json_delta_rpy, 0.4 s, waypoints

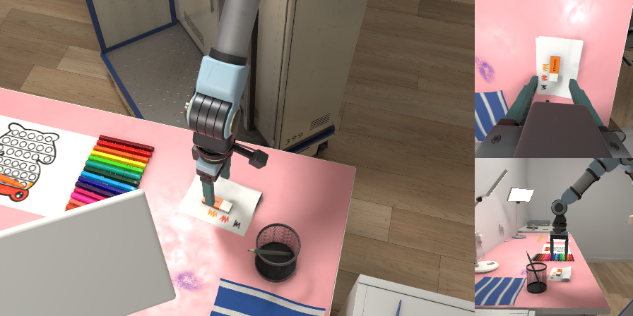R 703 -340 82, -1 -1 -100, -56 83 0, 56. Camera 1175 -564 1039, -45 26 -85, 50 87 0

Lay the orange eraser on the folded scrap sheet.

{"arm": {"position": {"x": 0.0, "y": -0.7, "z": 56.0}, "rotation": {"roll": 0.1, "pitch": 0.2, "yaw": -0.1}, "grip": 1.00}}
